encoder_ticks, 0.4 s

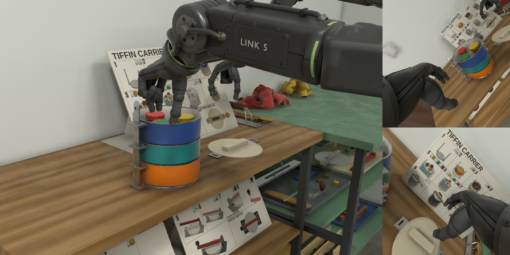R joints 106 44 -127 120 48 -71 113, 504 -197 162, 0 1 -100, 92 -40 0, 57, tips 13 4 104, 20 74 105, 5 74 105, -9 34 55, -18 33 50. L joints 57 64 -57 102 87 -50 -14, 554 246 219, 12 -12 -99, -71 68 -17, 46, tips 13 -10 105, 20 -69 105, 6 -69 105, -8 -34 56, -18 -33 50. Torso joints 789. Base. Camera 366 941 414, 19 -94 -29, -98 -21 3
3252,2549,602,3410,2593,1237,3331,57,13,4,104,20,74,105,5,74,105,-9,34,55,-18,33,50,2693,2776,1403,3205,3036,1484,1889,46,13,-10,105,20,-69,105,6,-69,105,-8,-34,56,-18,-33,50,789,0,0,2048

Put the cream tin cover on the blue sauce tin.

3161,2560,573,3425,2492,1207,3436,58,13,4,104,20,74,105,5,74,105,-9,34,55,-18,33,50,2681,2780,1402,3211,3015,1513,1915,46,13,-10,105,20,-69,105,6,-69,105,-8,-34,56,-17,-33,50,789,0,0,2048
